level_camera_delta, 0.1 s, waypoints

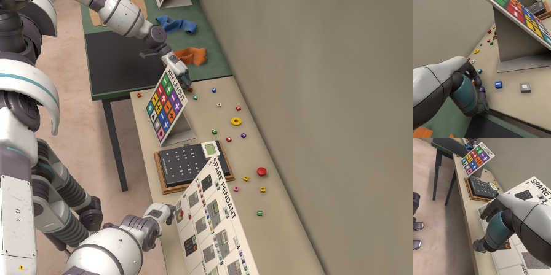R -136 1217 699, 2 100 6, 37 -6 93, 70, tips 21 13 153, 30 103 155, 6 104 155. L -100 1309 1486, 15 98 -12, -79 19 58, 12, tips 24 -35 133, 26 -81 135, 8 -54 93. Base. Camera 2094, 1 74 67, 100 -1 0

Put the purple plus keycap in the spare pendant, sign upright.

R500500500500500501500t500500500i500500500m500500500 L500498502500500500493t500496500i500505500m500500500
